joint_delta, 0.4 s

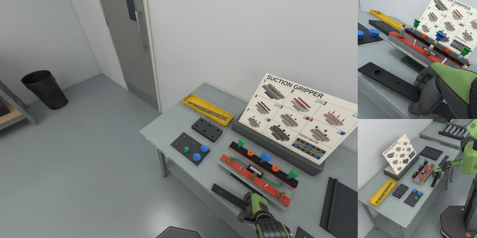R joints -33 21 123 -54 43, 315 -246 877, 6 13 -99, 92 -39 0, 44, tips 15 17 124, 24 76 125, 6 76 126, -10 40 66. Torso joints 844. Base. Camera 128 13 1598, 66 11 -74, 17 -99 0

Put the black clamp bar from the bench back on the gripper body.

R500500500500500488t500505500i500494500m500493500r500500500 B500500500
